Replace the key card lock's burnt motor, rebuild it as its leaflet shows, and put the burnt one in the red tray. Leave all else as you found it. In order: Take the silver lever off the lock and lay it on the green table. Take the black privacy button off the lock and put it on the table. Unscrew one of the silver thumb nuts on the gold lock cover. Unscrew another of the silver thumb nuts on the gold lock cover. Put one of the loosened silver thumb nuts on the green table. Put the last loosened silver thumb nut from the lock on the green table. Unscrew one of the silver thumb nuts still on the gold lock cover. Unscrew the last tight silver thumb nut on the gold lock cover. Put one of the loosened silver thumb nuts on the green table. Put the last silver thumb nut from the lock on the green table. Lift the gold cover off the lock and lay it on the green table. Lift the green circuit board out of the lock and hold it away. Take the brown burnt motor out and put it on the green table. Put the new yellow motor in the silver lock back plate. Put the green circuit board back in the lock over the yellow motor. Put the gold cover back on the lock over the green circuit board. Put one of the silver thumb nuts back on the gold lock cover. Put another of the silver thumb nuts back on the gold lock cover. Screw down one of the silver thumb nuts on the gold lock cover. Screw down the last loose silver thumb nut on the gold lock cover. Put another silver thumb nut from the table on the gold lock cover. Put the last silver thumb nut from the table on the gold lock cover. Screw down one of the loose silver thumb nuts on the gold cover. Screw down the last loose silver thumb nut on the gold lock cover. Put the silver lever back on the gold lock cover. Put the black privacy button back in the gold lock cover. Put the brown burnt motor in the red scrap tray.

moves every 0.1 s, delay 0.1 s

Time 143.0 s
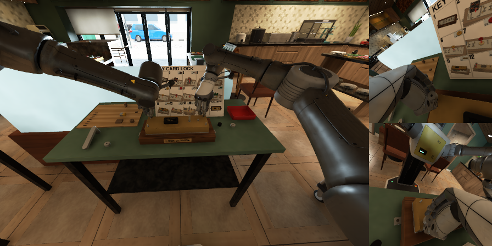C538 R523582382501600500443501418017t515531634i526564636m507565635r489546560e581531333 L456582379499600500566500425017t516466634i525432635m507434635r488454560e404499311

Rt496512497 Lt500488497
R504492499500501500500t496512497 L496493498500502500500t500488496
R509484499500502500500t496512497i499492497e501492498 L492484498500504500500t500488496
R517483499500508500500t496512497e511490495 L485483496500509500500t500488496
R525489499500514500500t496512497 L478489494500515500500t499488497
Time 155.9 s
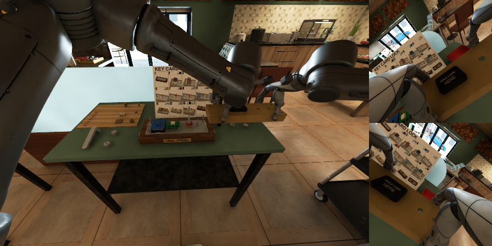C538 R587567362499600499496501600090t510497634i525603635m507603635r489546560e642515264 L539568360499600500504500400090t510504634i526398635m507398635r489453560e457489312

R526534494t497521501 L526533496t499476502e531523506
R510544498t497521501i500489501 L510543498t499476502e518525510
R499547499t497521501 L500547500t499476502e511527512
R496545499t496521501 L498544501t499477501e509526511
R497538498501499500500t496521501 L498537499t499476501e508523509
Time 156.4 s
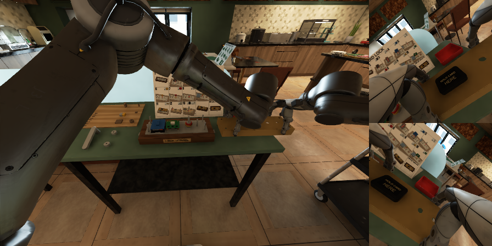C538 R599586360500600499497501600090t510498634i525604635m507604635r489546560e645520258 L552586358499600500504500400090t510504634i526398635m507398636r489453560e471501315

R498530498t496521501 L498530498t499476502e507519507
R498522498t496521501 L498522498t499477502e506515505
R498515499t496521501 L499515499t499477502
R498508499t496521501 L499507500t499476502
Rt496521501 Lt499476502
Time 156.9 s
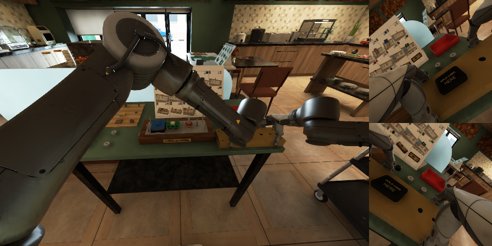C538 R599601360500600500496500600090t510497634i526604635m507604635r489546560e645522262 L551602358500600501504501400090t510504634i526398635m507398636r489453560e474509318

Rt496521501 Lt499476502
R498499499t495521501 Lt499476501
Rt496516501i500491501m500491500 L499499499t499482502i499509501m500508500
Rt499505501i500497501m500497500 Lt500494501i500503500m500503500
Rt500499500i500501500m500501500 Lt500501500i500499500m500499500
hold
R499499500i500501500m500501500 Lt500500501i500499500m500499500
R499499500t500500501i500501500m500501500 Lt500500501m500499500
Rt500498500i500503500m500503500 Lt500501500i500497500m500497500
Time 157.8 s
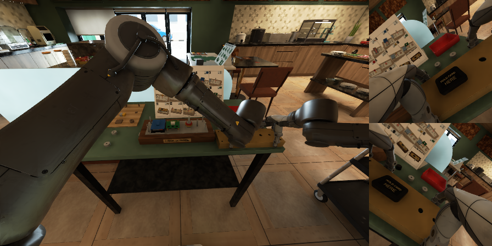C538 R599602360500600500496500600094t510495634i525605635m506605635r489546560e645523263 L551603358500600501504501400095t509507634i526396635m507396635r489453560e474510318

R499498499t499495499i500506500m500507500r500499503 L499499499t500502499i500493500m500492500r500501503
R499497499i500506500r500498506 L499498499r500503506
R499491498r500497507 L499492499i500496500r500503507
R499483498r500499506 L499484499t500501500r500502507
R499476498r500500505 L499477498
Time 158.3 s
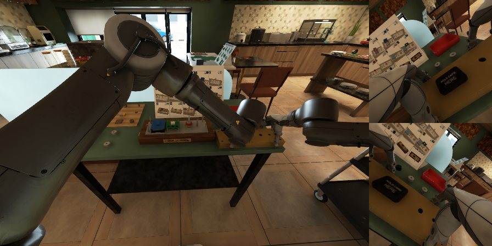C538 R599601360500600500496500600104t509489633i526612635m506612635r489544566e645522262 L551602358500600501505501400104t509510633i526388635m507388636r489456566e473509318

R499472498t500501500 L499474498r500500503
R499473499r500500502 L499474499e499487494
R499476500 L499477499
R499485500 L499485499
hold
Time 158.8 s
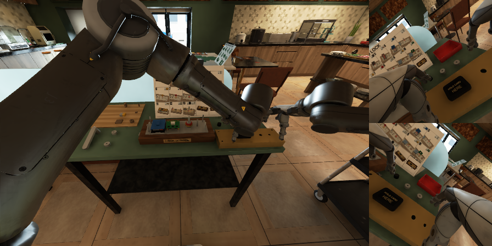C538 R599588360500600500496500600104t509490633i526613635m506612635r489544571e645520259 L551589358500600501505501400104t509510633i526388635m507388635r489457571e471502316

hold
hold
hold
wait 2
R498498499 L498499499
hold
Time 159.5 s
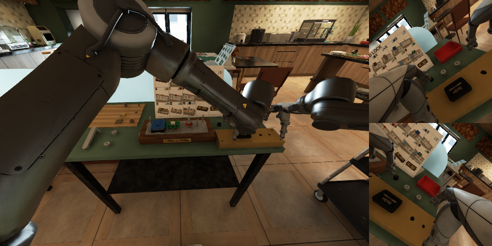C538 R599587360500600500496500600104t509490633i526613635m506612635r489544571e645520258 L551588358500600501504501400104t509510633i526388635m507388635r489457571e471501315

hold
hold
Rm500499500
Ri497500500m499484499
Ri494500500m499454485
Ri492499500m500441459
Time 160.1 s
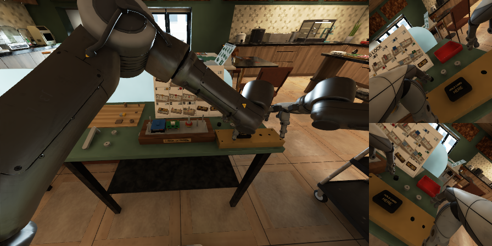C538 R598587360500600500496500600100t509490633i524613635m506600635r489544571e645520259 L551588358500600501504501400104t509510633i526388635m507388635r489457571e471501315

Ri494499500m501459452
Rm501483468
hold
Rm500499493
hold
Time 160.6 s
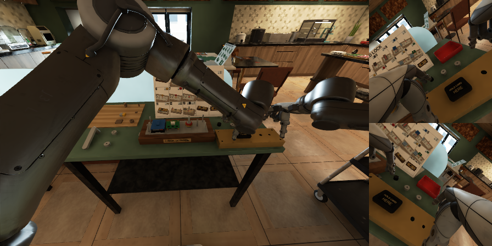C538 R598587360500600500496500600073t509490633i516612634m506547585r489544571e645520259 L551588358500600501504501400104t509510633i526388635m507388635r489457571e471501315

Li499500500m499501500
Li497500500m498516499
Li494500500m498547484
Li492500499m500559459
Lm501540452
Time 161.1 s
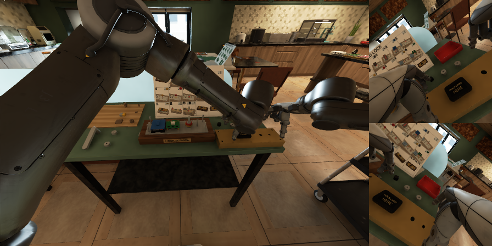C538 R598587360500600500496500600073t509490633i516612634m506547580r489544571e645520259 L551588358500600501505501400088t509510633i521388635m505425626r489457571e471501315

Lm502516469
hold
Lm500502493
hold
hold
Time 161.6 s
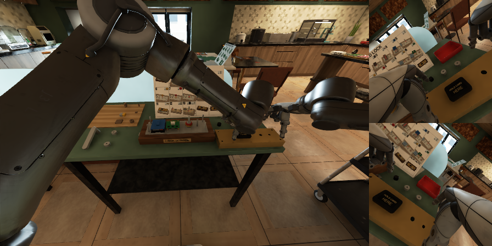C538 R598587360500600500496500600073t509490633i516612634m506547580r489544571e645520259 L551588358500600501504501400074t509510633i517388634m507453582r489457571e471501315

hold
hold
R499486498t501505501i500498501 L500487499t500496501i499507502
R497474498500499500500t501508501i500495501 L499474500t501493501i499511502
R487467499500496500500t502510501i500492501 L493462499500501500500t502490501i500512501
R476468502500491500500t502510500i500491500 L484458499t502490500i500511500e483478492
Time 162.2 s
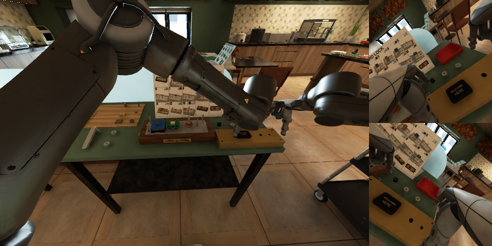C538 R598582359500600500495500600067t510495634i516609635m506547580r489544571e645519257 L551583358500600501505501400066t509506634i516394636m506453580r489457571e470499314

R465477504500486500500t502510500i500491500 L469467501500502500500t502490500i500510500e470478494
R457487504500483500500t502510500i500491500 L456479502t502491500i500510500e459483499
R453495505500482500500t502510500i500490500 L448489504499502500500t502490500i500510500e453489502
R452498506500481500500t502511500i500489500e487489530 L446496504499502500500t502490500i500510500e451494502
R453499504500481500500t502510500i500489500 L446500502500502501500t502490500i500510500e451497500
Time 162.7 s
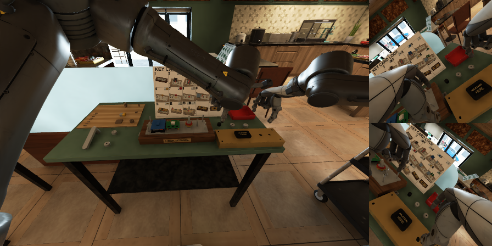C538 R579572362500600500470500595043t512511634i517593636m506547580r489544571e642516267 L534569360500600501501501400041t512490634i516412636m506453580r489457571e451488312

R453498503500482500500t502509500i500490500 L446500499500502501500t502491500i500505500e451498497
R453499503500482500500t501507500i500490500 L446500500499503500500t501492500i500506500e450499495
R453498503500482501500t501507500i500495500 L445500503t500501500i500503500
R453498504500482501500t500502500i499495500 L445500504499502500500t500498499i501510498m500499499r500500499
R453498504500482501500t500502500i499495500 L446499503500502501500t500501500i500502500m500499500r500500501
